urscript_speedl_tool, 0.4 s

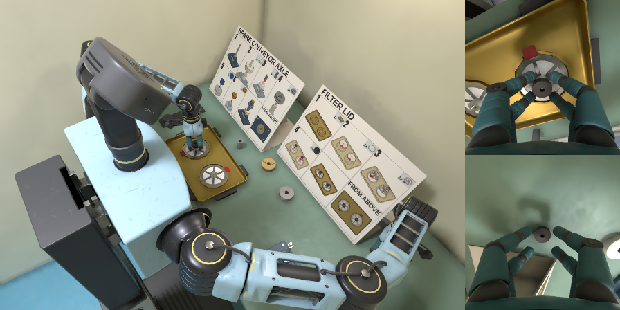R 443 927 386, 0 100 1, -75 0 -67, 31, tips 19 -23 131, 19 23 131, -19 23 131, -19 -23 131. L -137 932 799, 0 100 1, -14 -1 99, 20, tips 19 18 131, 19 -18 131, -19 -18 131, -19 18 131. Base. Camera 967, 0 78 62, 100 0 0

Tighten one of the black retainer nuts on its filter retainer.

speedl(in_tool([0.000, 0.000, 0.000, 0.00, 0.00, 0.00]), a=5) # right
rq_move(185) # right
set_thumb([0.000, 0.000, 0.000]) # right
set_index([0.000, 0.000, 0.000]) # right
set_middle([0.000, 0.000, 0.000]) # right
set_ring([0.000, 0.000, 0.000]) # right
speedl(in_tool([0.000, 0.000, 0.000, 0.01, 0.00, 0.00]), a=5) # left
rq_move(230) # left
set_thumb([0.000, -0.013, 0.001]) # left
set_index([0.000, 0.012, 0.000]) # left
set_middle([0.000, 0.012, 0.000]) # left
set_ring([0.000, -0.010, 0.000]) # left
set_base([0.000, 0.000, 0.000])
